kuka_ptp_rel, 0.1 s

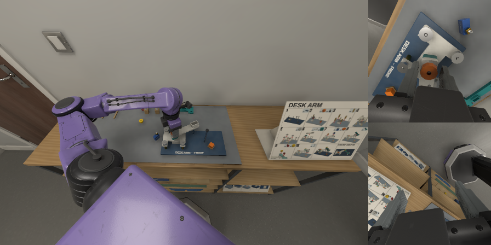R joints 160 73 46 116 68 132 -93, 391 -335 301, 0 0 -100, -99 10 0, 94. L joints 63 79 119 135 -53 -116 -118, 365 272 115, 0 0 -100, 53 85 0, 41. Torso joints 704. Base. Head 34 52. Camera 113 42 613, 52 34 -78, 56 -83 0

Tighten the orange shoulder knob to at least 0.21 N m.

L: PTP_REL {A1 1.46, A2 0.26, A3 -1.69, A4 0.06, A5 -0.29, A6 0.69, A7 11.74}
